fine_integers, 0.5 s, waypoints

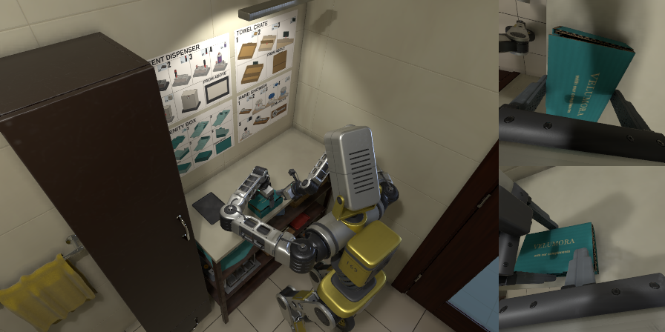R 448 -41 897, 69 22 -69, 21 -97 -10, 0. L 472 32 873, 0 -16 -99, 99 10 -2, 97. Base. Camera -257 662 2032, 58 -43 -69, -60 -80 0
44826,-4112,89664,-27223,-2347,-11498,0,47169,3172,87261,20264,22495,-1804,9681,0,0,0

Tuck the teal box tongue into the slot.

44711,-4131,89690,-27365,-2321,-11207,205,47438,3244,86828,20255,22436,-1735,9408,-3,-1,-1
